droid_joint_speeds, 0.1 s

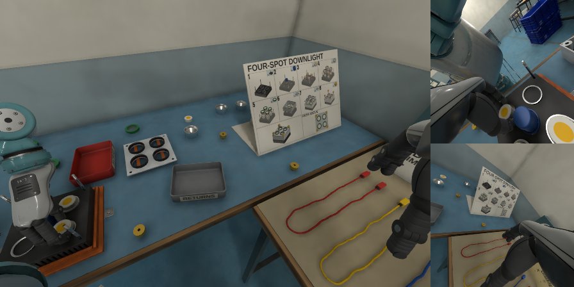R joints 119 28 -62 133 86 -115 99, 399 -93 250, 0 0 -100, 100 0 0, 96, tips 15 -12 123, 21 106 124, 4 106 125. L joints 93 119 -88 131 124 -95 -112, 193 407 61, 0 0 -100, 54 84 -1, 31, tips 15 -23 124, 22 -69 126, 3 -69 126. Torso joints 180. Base. Camera 200 39 440, 67 35 -66, 46 -89 0

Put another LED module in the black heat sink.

[0.00, 0.00, 0.00, 0.00, 0.00, 0.00, 0.00, 0.00, 0.000, 0.000, 0.000, 0.000, 0.000, 0.000, 0.000, 0.000, 0.000, 0.01, 0.00, 0.04, -0.02, 0.03, -0.04, 0.00, 0.55, -0.002, 0.052, -0.001, 0.000, -0.070, 0.000, 0.000, -0.075, 0.000, 0.000, 0.000, 0.000, 0.00]
